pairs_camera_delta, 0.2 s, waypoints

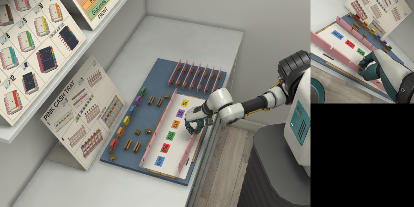R 165 116 1558, 11 72 69, -93 -17 32, 0, tips 15 39 124, 24 53 125, 7 53 125, -10 43 56, -22 42 51. Base. Camera 1261, -2 -71 -70

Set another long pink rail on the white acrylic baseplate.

position x=+0 y=+8 z=+9 rotation rx=+0.0 ry=-0.1 rz=+0.0 thumb thumb_x=+1 thumb_y=+13 thumb_z=-4 index index_x=-2 index_y=-6 index_z=-2 middle middle_x=-1 middle_y=-7 middle_z=-4 ring ring_x=+0 ring_y=+0 ring_z=+0 little little_x=+1 little_y=+0 little_z=+0 | base forward=+0 left=+0 turn_left=+0.0
